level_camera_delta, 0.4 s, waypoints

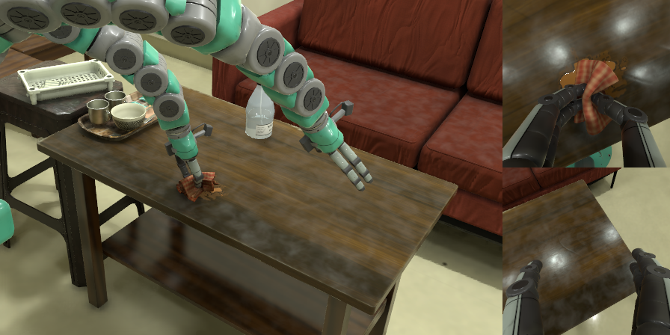R 226 660 1052, 49 82 30, 53 0 -85, 126, tips 0 -75 146, 12 74 146, -12 74 147. L -95 838 1226, 25 97 8, 48 -5 -88, 0, tips 0 14 145, 12 -4 147, -12 -2 146. Camera 859, 3 54 84, 100 -6 0

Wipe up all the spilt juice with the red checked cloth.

R499500501t500499500i500500500m500499499 L536502480500500500500t500472485i500524486m500521488
